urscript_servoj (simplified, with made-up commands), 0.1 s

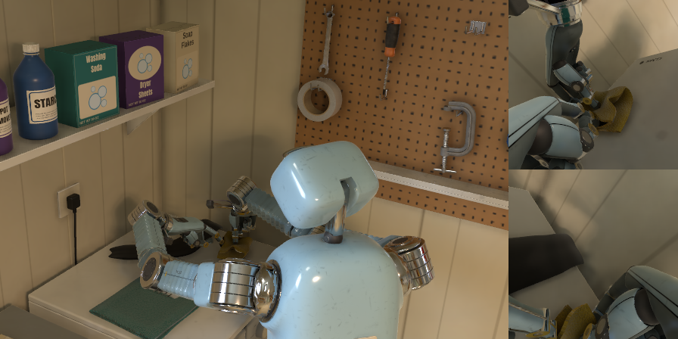R joints 77 6 -28 46 10 -83 55, 722 9 882, -21 7 -97, 92 -32 -22, 0, tips 19 78 126, 17 100 127, 7 68 80, -10 65 58, -22 63 51. L joints 62 30 -9 43 81 -75 -69, 693 133 868, 5 -9 -99, -41 91 -10, 0, tips 35 -119 86, 32 -166 127, 6 -62 69, -9 -59 62, -21 -57 57. Torso joints 340. Camera -929 479 1836, 88 -28 -39, -28 -96 5
right: servoj([1.3472, 0.0977, -0.4811, 0.8067, 0.1762, -1.4500, 0.9541])
right: rq_move(255)
right: set_thumb([0.019, 0.078, 0.126])
right: set_index([0.017, 0.100, 0.127])
right: set_middle([0.007, 0.068, 0.080])
right: set_ring([-0.010, 0.065, 0.058])
right: set_little([-0.022, 0.063, 0.051])
left: servoj([1.0816, 0.5306, -0.1487, 0.7498, 1.4194, -1.3097, -1.2016])
left: rq_move(255)
left: set_thumb([0.035, -0.119, 0.086])
left: set_index([0.032, -0.166, 0.127])
left: set_middle([0.006, -0.062, 0.069])
left: set_ring([-0.009, -0.059, 0.062])
left: set_little([-0.021, -0.057, 0.057])
set_torso([0.340])

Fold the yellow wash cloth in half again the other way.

right: servoj([1.3582, 0.0962, -0.4784, 0.7757, 0.1790, -1.4309, 0.9471])
right: rq_move(252)
right: set_thumb([0.016, 0.068, 0.128])
right: set_index([0.016, 0.111, 0.128])
right: set_middle([0.007, 0.069, 0.081])
right: set_ring([-0.010, 0.065, 0.065])
right: set_little([-0.021, 0.062, 0.057])
left: servoj([1.0820, 0.5307, -0.1496, 0.7502, 1.4184, -1.3103, -1.2009])
left: set_thumb([0.034, -0.119, 0.086])
left: set_index([0.032, -0.167, 0.127])
left: set_ring([-0.010, -0.059, 0.063])
left: set_little([-0.021, -0.058, 0.056])
